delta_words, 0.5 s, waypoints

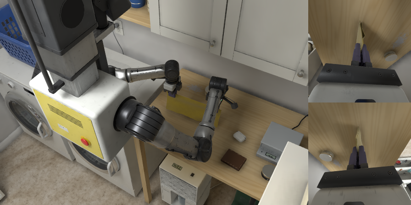R 232 1250 1055, 0 100 0, -50 0 -87, 3. L 24 1250 1170, 0 100 0, 50 0 87, 3. Base. Camera 1402, -4 75 66, 100 6 0

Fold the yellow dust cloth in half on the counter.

R right 1 up 1 near 1 tipaway 0 open 1 L left 1 up 1 tipaway 0 close 1
